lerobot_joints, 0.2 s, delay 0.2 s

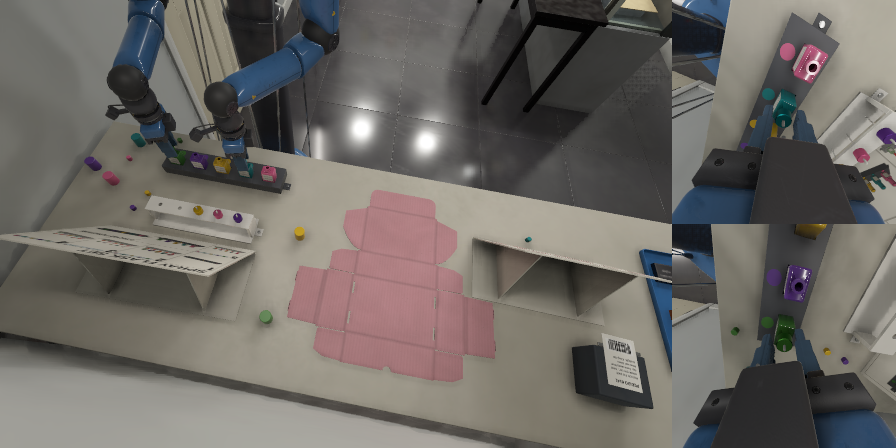R joints -17 -18 112 0 -94 -96, 311 -144 93, -1 0 -100, 92 39 0, 31. L joints -32 -13 108 0 -95 138, 310 71 92, 0 0 -100, 96 27 0, 31. Torso joints 845. Base. Camera 813 396 827, -44 -3 -90, -18 98 6
{"right_j1.pos": -16.9, "right_j2.pos": -17.9, "right_j3.pos": 111.7, "right_j4.pos": 0.3, "right_j5.pos": -94.0, "right_j6.pos": -95.9, "right_grip.pos": 34, "left_j1.pos": -31.9, "left_j2.pos": -13.3, "left_j3.pos": 107.8, "left_j4.pos": 0.3, "left_j5.pos": -94.6, "left_j6.pos": 137.9, "left_grip.pos": 33, "t1.pos": 845.0, "forward.pos": 0.0, "left.pos": 0.0, "turn_left.pos": 0.0}

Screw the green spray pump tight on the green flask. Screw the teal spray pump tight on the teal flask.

{"right_j1.pos": -17.0, "right_j2.pos": -17.8, "right_j3.pos": 111.7, "right_j4.pos": 0.2, "right_j5.pos": -94.2, "right_j6.pos": -123.5, "right_grip.pos": 13, "left_j1.pos": -31.9, "left_j2.pos": -13.5, "left_j3.pos": 108.0, "left_j4.pos": 0.3, "left_j5.pos": -94.4, "left_j6.pos": 165.5, "left_grip.pos": 13, "t1.pos": 845.0, "forward.pos": 0.1, "left.pos": -0.2, "turn_left.pos": 0.0}
